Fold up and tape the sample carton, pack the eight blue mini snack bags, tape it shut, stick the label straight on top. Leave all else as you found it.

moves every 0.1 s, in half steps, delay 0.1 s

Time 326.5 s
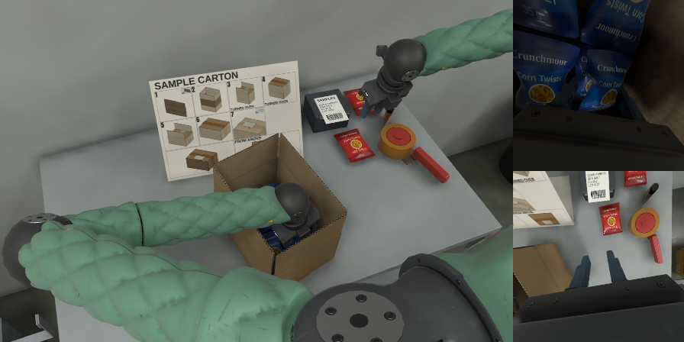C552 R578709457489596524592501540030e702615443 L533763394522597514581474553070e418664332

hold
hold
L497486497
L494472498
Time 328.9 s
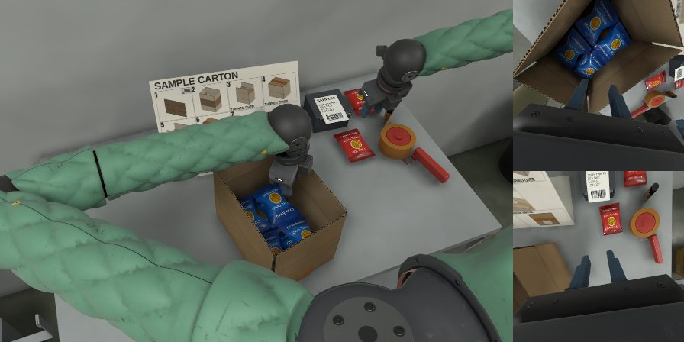C552 R578709457489596524592501540030e702616443 L523707398510599514532484593039e409637331

L491492504495468503500
L491490502495468503494
L491492502496466501500e504500507
L491492502494466500494
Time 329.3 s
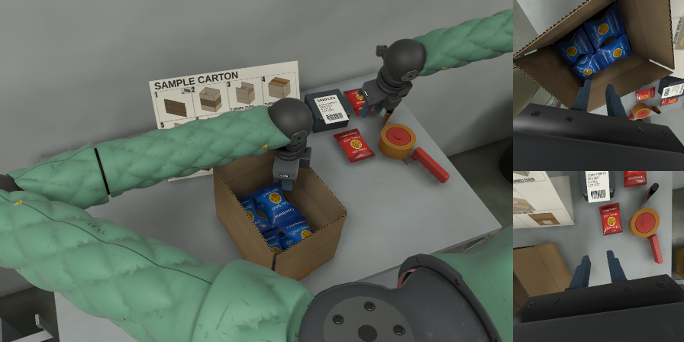C552 R578709457489596524592501540030e702616443 L521706399506599512510488599028e410638332

L491490502494468500500
L491490502495468503495
L491490502495468503500
L491492502496468501494
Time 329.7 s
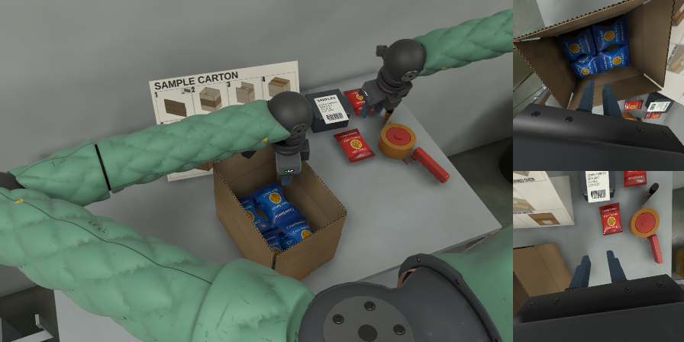C552 R578709457489596524592501540030e702615443 L520704400502600509486492599017e410638333

L491492502496468501500e504500507
L491492502496468501497e506504508
L496492501496476501500e510536501
L498494499496484501500e513574489
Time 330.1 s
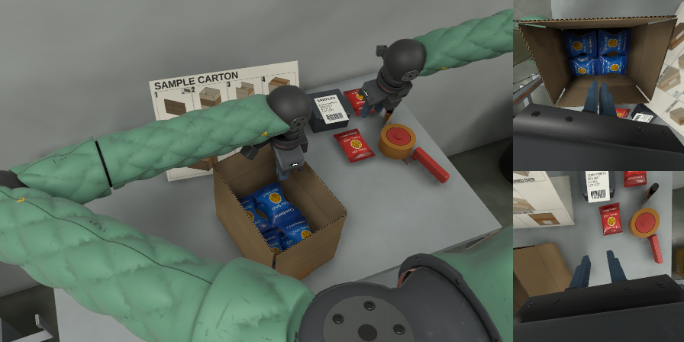C552 R578709457489596524592501540030e702615443 L519703401500600506466495594005e411641333

L499496498498488501500e519598482
L498496499499488502500e529618479
L496496499499488502495e538632473
L494496498498486499500e550638470
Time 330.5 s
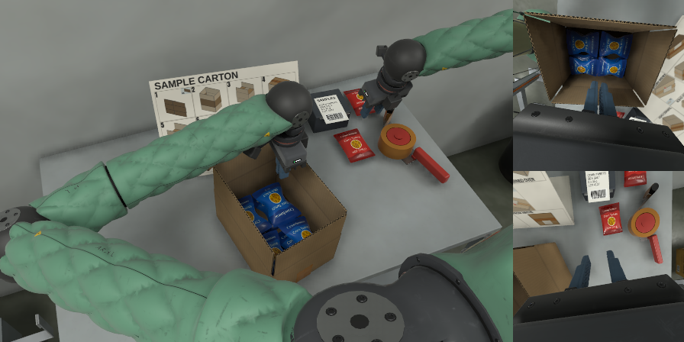C552 R578709457489596524592501540030e702615443 L518702402499600504458496591000e416663329

L494496498498484501500e562642471
L494498498498484501500e568630477
L496496499498486501500e566606485
L496496499499490502500e554576492
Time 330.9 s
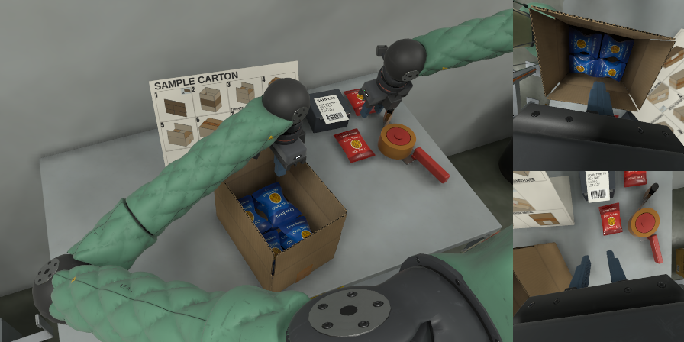C552 R578709457489596524592501540030e702616443 L517702402499600501448499585000e429689323

L498496499499494502500e532538498
Le512514503
L499498498
hold
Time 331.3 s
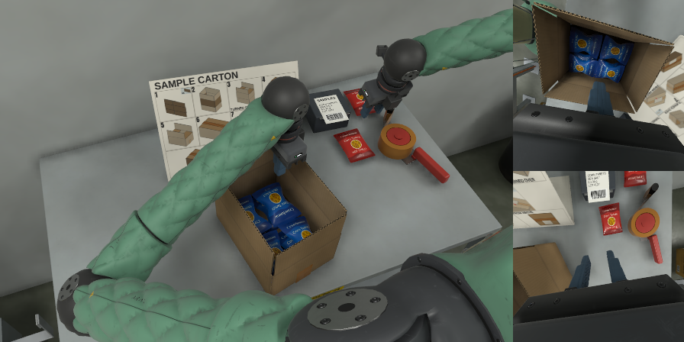C552 R578709457489596524592501540030e702616443 L517702402499600501445499584000e432694322

B498500500
B490500500
B475500500
B460500500
